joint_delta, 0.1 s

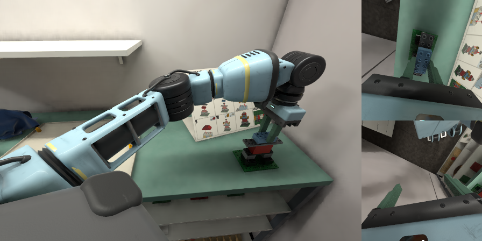R joints 34 120 48 122 -36 108 -126, 271 -310 326, 0 0 -100, 0 100 0, 110. L joints 128 13 -82 57 90 -102 8, 637 106 124, 0 1 -100, 61 80 0, 31. Torso joints 341. Base. Head 45 35. Camera 198 62 419, 58 58 -57, 71 -71 0

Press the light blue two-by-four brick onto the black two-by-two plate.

L500499500498500500499470
